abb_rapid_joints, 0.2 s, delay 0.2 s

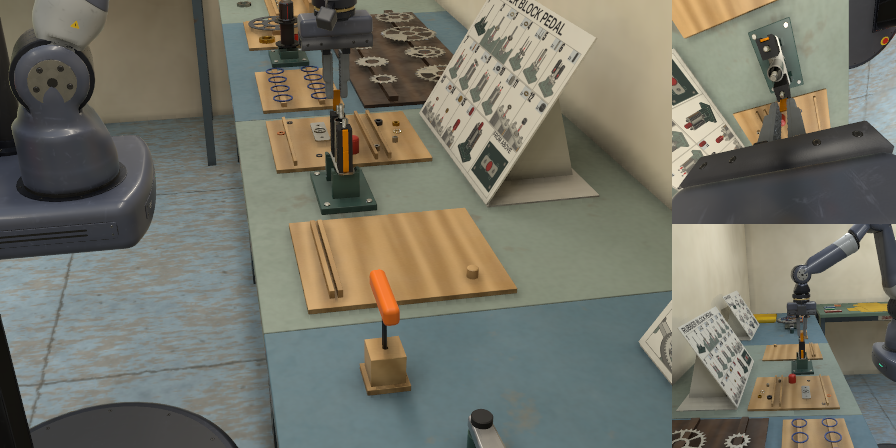R joints -8 28 91 0 61 97, 481 57 1017, 1 0 -100, -100 -1 -1, 11. Torso joints 540. Base. Camera 295 -1205 1456, 13 87 -47, 99 -15 -2
MoveAbsJ [-7.6,27.9,91.2,0.3,60.5,97.0], vmax, fine, tool0;
g_MoveTo 11.4;
Set_torso [539.6];
Set_base [0.0,0.0,0.0];

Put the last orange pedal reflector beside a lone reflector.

MoveAbsJ [-7.3,27.9,91.1,0.2,60.8,96.9], vmax, fine, tool0;
g_MoveTo 9.5;
Set_base [0.1,0.0,0.0];
